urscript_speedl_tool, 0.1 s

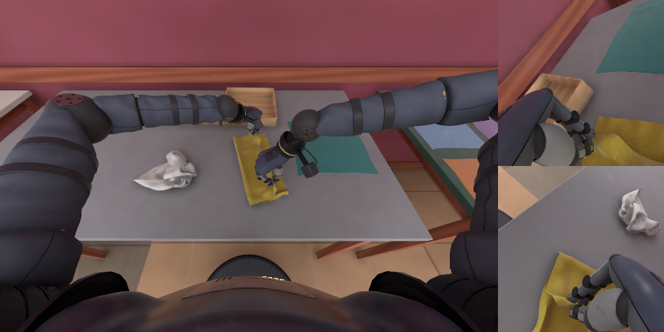R 73 467 273, 21 98 1, -97 21 -6, 0, tips 14 38 125, 25 49 125, 7 52 126, -10 43 56, -22 42 51. L 24 466 511, 10 99 13, -58 16 -80, 0, tips 16 -36 125, 24 -48 125, 6 -48 124, -11 -43 56, -22 -42 51. Base. Head 0 54. Camera 522, 0 81 58, 100 0 0

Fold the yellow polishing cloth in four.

speedl(in_tool([0.000, 0.000, 0.000, 0.00, 0.00, 0.00]), a=5) # right
rq_move(255) # right
set_thumb([0.000, 0.000, 0.000]) # right
set_index([0.000, 0.000, 0.000]) # right
set_middle([0.000, 0.000, 0.000]) # right
set_ring([0.000, 0.000, 0.000]) # right
set_little([0.000, 0.000, 0.000]) # right
speedl(in_tool([0.001, -0.005, 0.003, 0.00, 0.00, 0.00]), a=5) # left
rq_move(255) # left
set_thumb([0.000, 0.000, 0.000]) # left
set_index([0.000, 0.000, 0.000]) # left
set_middle([0.000, 0.000, 0.000]) # left
set_ring([0.000, 0.000, 0.000]) # left
set_little([0.000, 0.000, 0.000]) # left
set_base([0.000, 0.000, 0.00])
set_head([0.00, 0.00])
